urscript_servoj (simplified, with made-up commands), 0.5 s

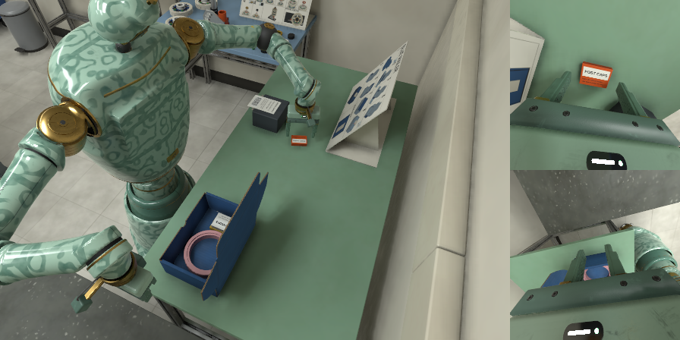R joints 67 78 -47 112 133 -127 -18, 424 -419 972, 1 0 -100, -100 -9 -1, 36. L joints 68 63 -70 102 106 -102 6, 473 351 827, -1 -1 -100, -90 -44 1, 84. Torso joints 275. Base. Camera 782 -504 1726, -32 54 -78, 86 51 -1
right: servoj([1.1615, 1.3545, -0.8135, 1.9566, 2.3164, -2.2220, -0.3200])
right: rq_move(172)
left: servoj([1.1842, 1.0909, -1.2193, 1.7831, 1.8518, -1.7750, 0.0979])
left: rq_move(61)
set_torso([0.275])
set_base([0.000, 0.000, 0.0000])

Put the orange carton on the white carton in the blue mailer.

left: servoj([1.1189, 1.0767, -1.2224, 1.7481, 1.7684, -1.6917, 0.0457])
